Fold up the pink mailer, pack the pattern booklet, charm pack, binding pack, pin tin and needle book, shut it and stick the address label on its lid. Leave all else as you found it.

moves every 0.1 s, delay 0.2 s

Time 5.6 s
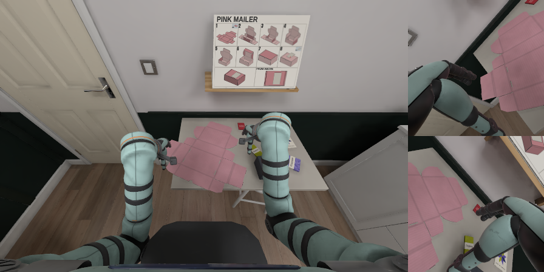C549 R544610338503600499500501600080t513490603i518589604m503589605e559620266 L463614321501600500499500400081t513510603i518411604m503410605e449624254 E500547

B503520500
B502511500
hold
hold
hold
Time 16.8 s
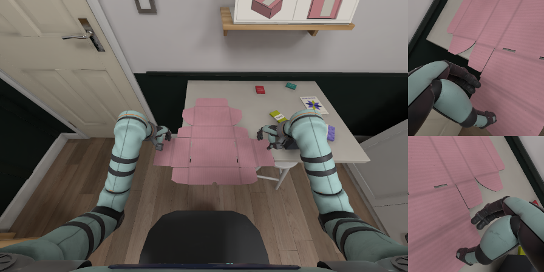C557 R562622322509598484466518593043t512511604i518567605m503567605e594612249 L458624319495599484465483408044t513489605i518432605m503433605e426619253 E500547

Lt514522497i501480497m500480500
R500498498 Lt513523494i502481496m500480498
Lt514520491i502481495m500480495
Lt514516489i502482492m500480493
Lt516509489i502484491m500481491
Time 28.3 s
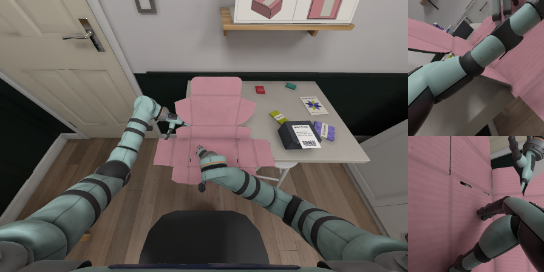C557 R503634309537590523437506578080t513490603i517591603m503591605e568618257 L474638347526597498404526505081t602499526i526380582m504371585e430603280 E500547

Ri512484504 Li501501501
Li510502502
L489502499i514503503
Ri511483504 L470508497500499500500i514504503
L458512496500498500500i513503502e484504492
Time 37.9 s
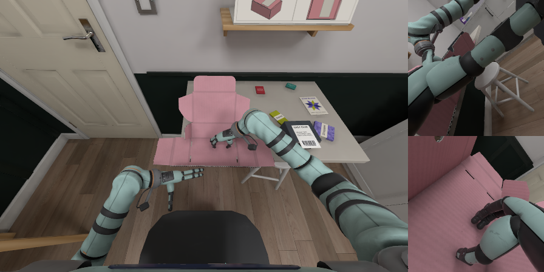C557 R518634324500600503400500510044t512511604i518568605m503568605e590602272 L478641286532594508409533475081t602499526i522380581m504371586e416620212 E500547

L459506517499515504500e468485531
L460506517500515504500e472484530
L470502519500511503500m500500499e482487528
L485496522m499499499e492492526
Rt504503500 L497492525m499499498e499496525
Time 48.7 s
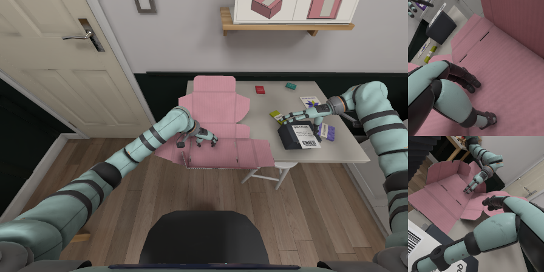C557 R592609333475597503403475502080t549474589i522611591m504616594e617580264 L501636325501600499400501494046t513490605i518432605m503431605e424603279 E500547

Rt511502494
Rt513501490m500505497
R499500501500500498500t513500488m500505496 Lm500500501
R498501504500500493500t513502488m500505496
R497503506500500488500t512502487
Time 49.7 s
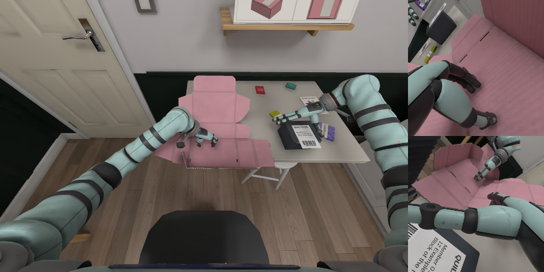C557 R591612336497600503400497502080t588485560i523620582m504629586e616578267 L501636325501600499400501494046t513490605i518432605m503431605e424603279 E500547

R485528516500500484500t506505489 Lt500498500
R480530516500500484500t505505489
R477529513500500487500t504505489
R473527510500500495500t504506487
R468524506500500503500t503505489
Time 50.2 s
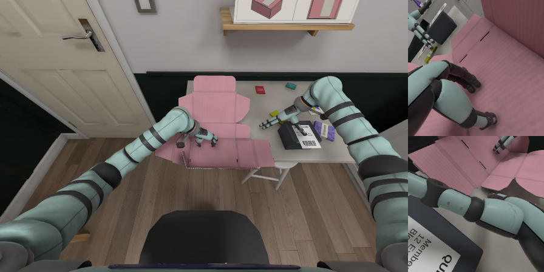C557 R585625343526597502403526502080t598493543i523620582m504629586e609581274 L501636324501600499400501494046t513490604i518431605m503431605e424603279 E500547

R463518499501500510500t503505491e483520499
R466511491501500514500t502503493e491521490
R483505484501500516500
R496501480500500516500i500501498
R495497478500500516500i500502497 Lm500500501
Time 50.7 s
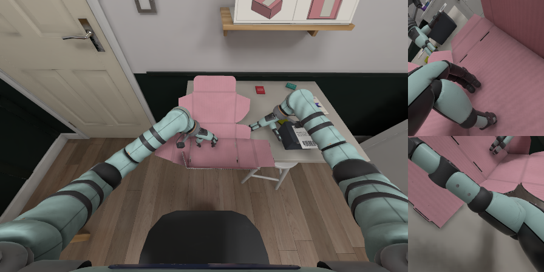C557 R568635343513599502401513502080t603504530i522620582m504629586e600590275 L501636324501600499400501494046t513490604i518431605m503431605e424603279 E500547

R488495478500500516500i501502496 Lt499498500
R483496482500500514500
R480498488500499512500i502502497
R477500492500499510500i503502498
R476502495500500507500i501500501m501502497
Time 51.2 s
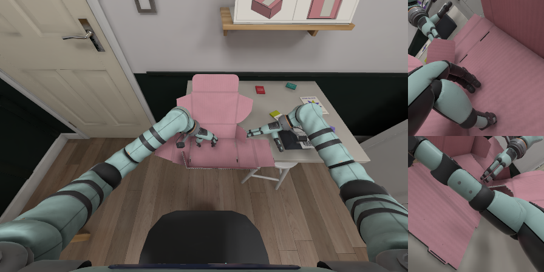C557 R562634332485599503401485503080t603505529i522621580m503628587e604597264 L501636325501600499400501494046t513490604i518431605m503431605e423603279 E500547

R479502499500500502500i499499503m502505493 Li500499499
R482501501500499498500m502505492
R484501503500499496500m502505492
R488501505500500496500m500501497 Li500500501
R493500503m498498503 Li500501501
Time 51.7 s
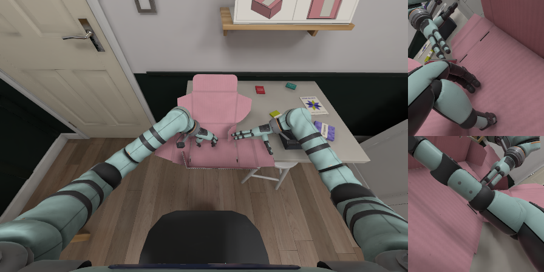C557 R550635331479598504402479502080t603504528i523622580m505632581e601601262 L501636325501600499400501493047t513490604i518431605m503431605e424603279 E500547

R497500502m496495508 Lt499497501
Rm495495508
Rm495494508
R500499500m497493509
Rm500493507 Lm500499502
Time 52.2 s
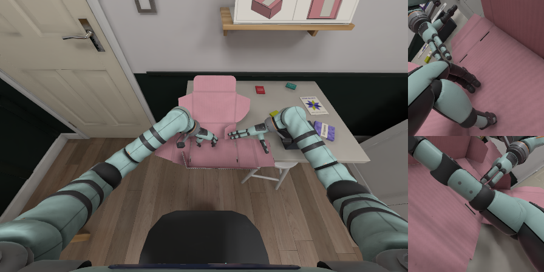C557 R548635332481598504402481502080t603504528i523621581m502629585e599601265 L501636325501600499400501493046t513490605i518431605m503431605e424603279 E500547

Rm503496504 Li500502500
Rm506506492
Rm507507493
R502499499499500500500m506507492 Lm500499501
R512496496500500504500m502506492 Li500499500
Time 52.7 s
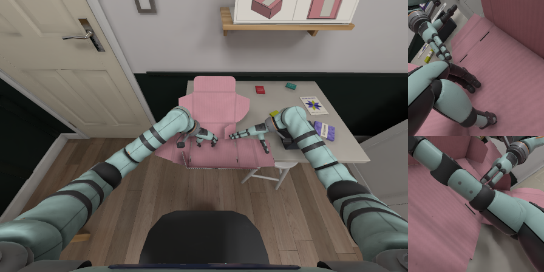C557 R548635332481598504402481502080t603503528i523621581m504622593e599601264 L501636325501600499400501493046t513490605i518432605m503432605e424603279 E500547

R524494494500501506500m496506492 Lt499498500
R535491496500500500500m490505492
R536490500500500494500m492500499 Lt499498499
R520494501m498497504
Rm502496506
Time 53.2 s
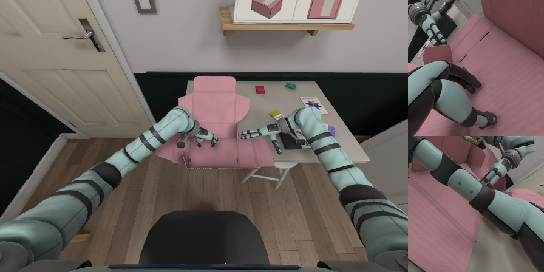C557 R560632330479598504402479502080t603503528i523621581m502633579e604599261 L501636325501600499400501493046t513490605i518432605m503431605e424603279 E500547

hold
R499499500
Rm501499501 Li500499500
hold
R500500500
Lt499497501
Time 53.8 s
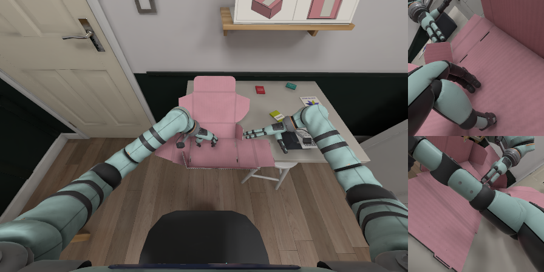C557 R564631330481598504402481502080t603503528i523621581m504629586e607597261 L501636325501600499400501494046t513490604i518432605m503431605e424603279 E500547

Li500498500
hold
hold
R511499486499500494500e509499489
R524498472499500488500e520494476
R529497468500500486500
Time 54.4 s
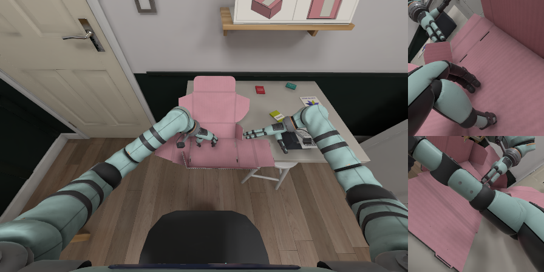C557 R565632329482598503402482502080t603503528i523621581m504629586e607597261 L501636324501600499400501493046t513490605i518431605m503431605e424603279 E500547

R527498468499499486500 Li500500501
R520499467499499487500 Li500501501
R512501465499500489500
R501509463499500499500 Li500501500
R494516461499500510500e497514459 Lm501499501
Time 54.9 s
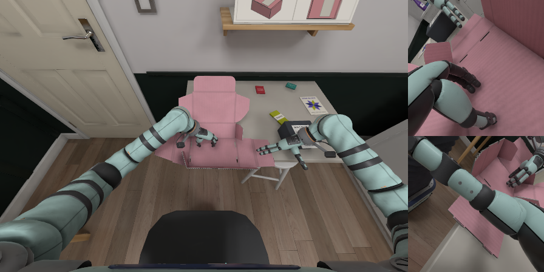C557 R578631311508600504400508502080t603503528i523621581m504629586e619591246 L501636325501600499400501494046t513490605i518431606m503432605e424603279 E500547

R491519459499500515500e491519454
R487519462500500516500
R474515481500500515500
R465509502499499514500 Li500502500
R478501516499499510500
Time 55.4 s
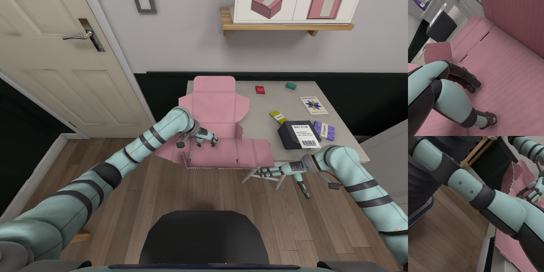C557 R575639292490599504401490502080t603503528i523621581m504629586e617597223 L501636325501600499400501493046t513490605i518431606m504432605e424603279 E500547

R496495522500500504500
R500489524500501498500 Lm500499501
R495486525500500494500 L498511499i499502499
R487488524500500497500m496502498
R480493520500501502500m494503497e489507520
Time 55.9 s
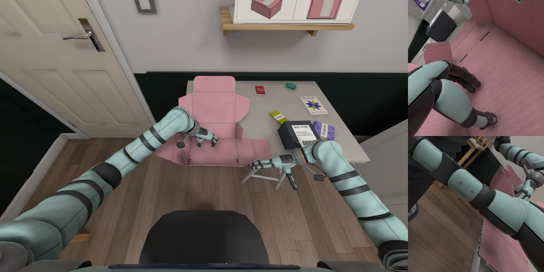C557 R565639300478598503402478502080t603503528i523621581m506628587e613602231 L501636325501600499400501493046t513490605i518431606m504432605e424603279 E500547

R474498514500501504500m492503496e485512513
R471501507500500504500m493503496e485512508 Li501499501
R474502501m497502497
R480502497m503506492 Lm500498501
R485503496i500501499m507504494
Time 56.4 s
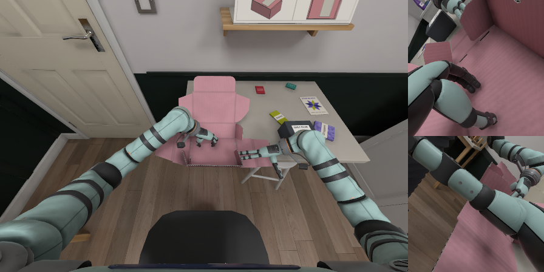C557 R553637308475597503403475502080t603502527i523621581m498630584e608605241 L501636325500600499400500493046t513490605i517432605m504432605e424603279 E500547

R488504496i501504494m506499501 Li500499500m500498501
R492502497i501505493m503497505 Lt499497499
R497500499i502505493
Ri502505492m500499501 Li501499500
Ri502503493m500498501
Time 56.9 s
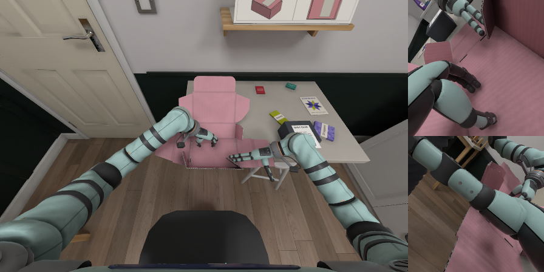C557 R547639306475597503403475502080t603502527i522624577m504631584e605608241 L501636325501600499400501493046t513490604i517432605m504431605e424603279 E500547

Ri502502497
Ri501499501 Lt499496501
Ri500497505
Ri499492511
Ri498487515 Lm499499502
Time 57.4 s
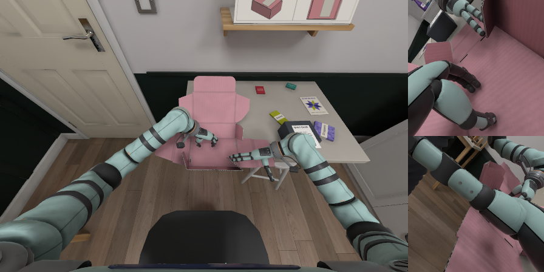C557 R547639306475597503403475502080t603502527i524627572m504628585e605608241 L501636325501600499400501493046t513490604i518432605m504431605e424603279 E500547

R501499501i498486515
R509495506i498487512 Li500499501
R519491511i500495505
R526492507500500498500i502505495
R528493501500500496500i502510490 Lt499497500i500499500
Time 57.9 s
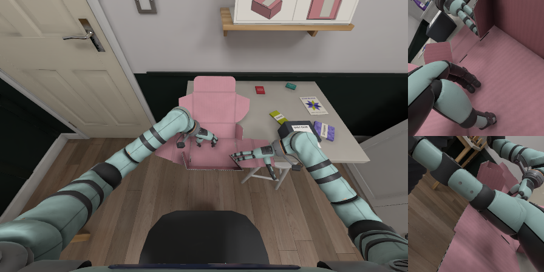C557 R550638308475597503403475502080t603502527i521610591m504628585e606607242 L501636325501600499400501494046t512490604i518432606m503431605e424603279 E500547

R529493499500500496500i501509491 Lm500499501
R527494499500500496500e511490495
R516496499500500497500
hold
hold
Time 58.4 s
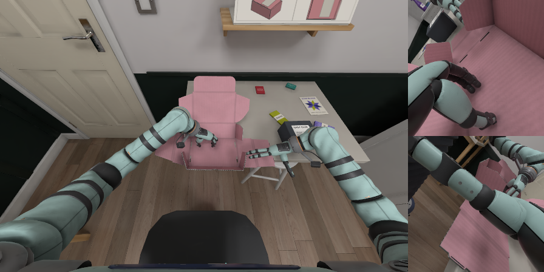C557 R565635309481598503402481502080t603502527i523620582m504628585e613600241 L501636325501600499400501494046t512490604i518432606m503432605e424603279 E500547

hold
Lt500497500
R500499498500502500500
R505501482500508502500
R510504465500513504500
R511506459501516504500 Li499498499m500499501
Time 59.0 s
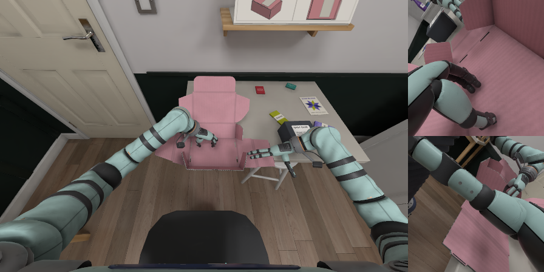C557 R565634308481598504402481503080t603502527i523620582m504628585e614600240 L501636325501600499400501494046t513490604i518432606m503432605e424603279 E500547

R511508461501517504500e490505438
R509516468500516503500e481508446 Lt500497501
R504525476499516501500e474511455 Li500501500
R495529484499517500500
R487528493500516499500 Lm501498501
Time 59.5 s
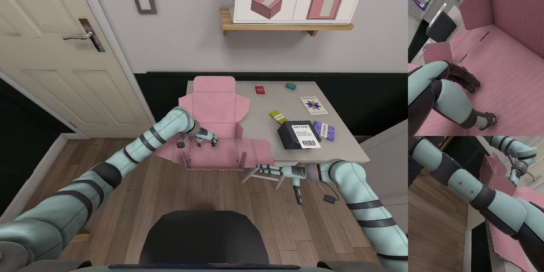C557 R571639289477597511408474531080t603502527i523620582m504628585e610602209 L501636325501600499400501494047t512490604i517430605m503432605e424603280 E500547

R487517513500510499500
R491503529 Lt500497500
R496487523
R499475510500499500500m499500501e511496509
R499476508500495500500m497498504e513495513 Lm500499502
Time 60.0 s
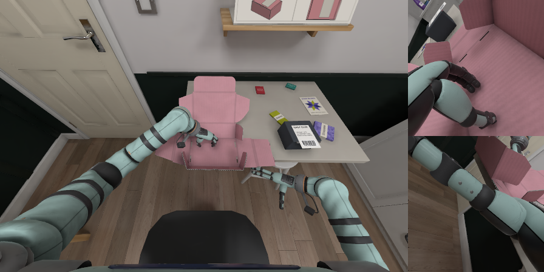C557 R567651291480597516418474550080t603502527i523620582m505628585e599610204 L501636325500600499400500493046t513489605i517431605m503431605e424603280 E500547

R499484512500490500500m496497504 Li500500501
R499487522500487500500m497499501
R498485529500486500500i498502497m500502498 Lt500497500
R497486526499488498500i498503495m502503496
R497488521499490497500i498505493
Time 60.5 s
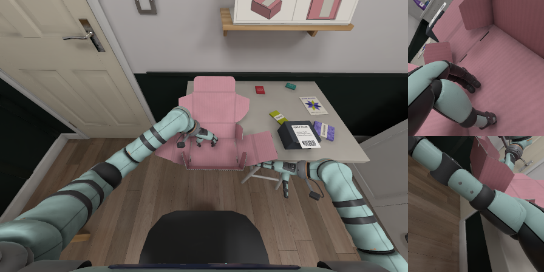C557 R567641298478597513411475539080t603502527i523619583m501625590e607607216 L501636325501600500400501493046t513490605i517432605m503431605e424603280 E500547

R497489518499491496500i499506493m502504495 Li501499500
R497489518499491496500i500504496m501505493
R495492517500491500500i501501500m501503496 Lm500498501
R494496515500492503500i502499502m500504494
R493497514500492504500i502496505m498506492 Li500499500
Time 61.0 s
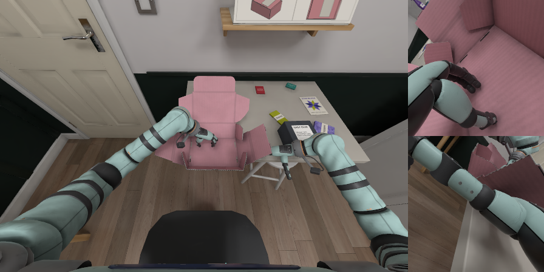C557 R566635310482598507404481520080t603502527i522623578m504629586e612602236 L501636325501600499400501493046t513490605i518432605m504432605e424603279 E500547

R492497514501492504500i501497504m497506492
R488496511500493503500i499498502m496506492 Li500499500
R484494507500495501500i499500499m496505491 Lm500498501
R485495504m497505491e493504508
R488498502i500503496m499505491
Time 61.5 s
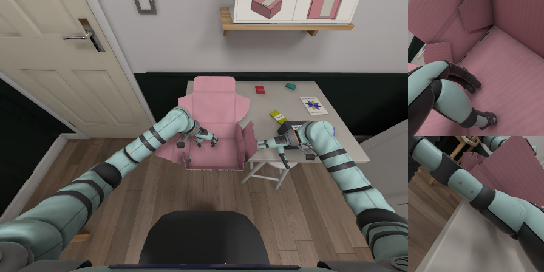C557 R561633317475597504403475504080t603502527i523620582m503631583e610601248 L501636325501600499400501493046t513490605i518432605m504432605e424603279 E500547

R490500500m501505491 Li500499500
R491500500m503505491
R494499500m505505491
Rm507504492
R498499500m507503493
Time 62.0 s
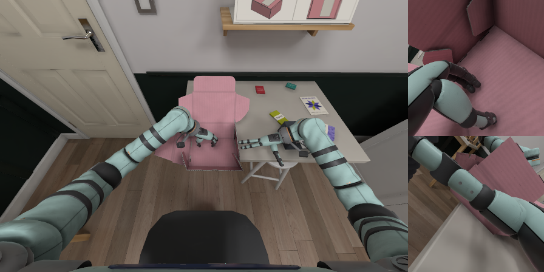C557 R556632318475597504403475502080t603502527i522619583m501634579e607603250 L501636325501600499400501493046t513490605i518432605m504431605e424603279 E500547

Rm505502496
Rm502501499 Lt499497499
Rm498499501
Rm495497505
Rm493491511 Lm500498502
